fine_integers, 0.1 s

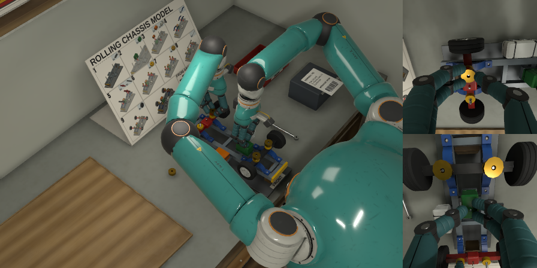R 390 -53 110, 0 2 -100, -8 100 2, 5, tips 0 -12 146, 12 11 147, -12 10 147. L 531 -70 119, 0 -1 -100, -100 3 0, 11, tips 0 15 145, 12 -14 146, -12 -13 145. Base. Camera -257 808 1315, 46 -49 -74, -73 -68 -1
39007,-5254,11039,-1260,31348,251,533,0,-1191,14551,1152,1091,14674,-1151,1013,14679,53057,-7011,11899,21878,-22487,91,1136,0,1485,14496,1152,-1413,14639,-1152,-1309,14535,0,0,0

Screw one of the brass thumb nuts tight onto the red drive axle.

39006,-5361,9998,-1255,31405,70,1328,0,-1182,14544,1152,2222,15070,-1152,1533,14958,53206,-6885,11799,17078,-26320,9,55,0,-553,13505,1152,487,13782,-1152,186,13893,-11,5,3
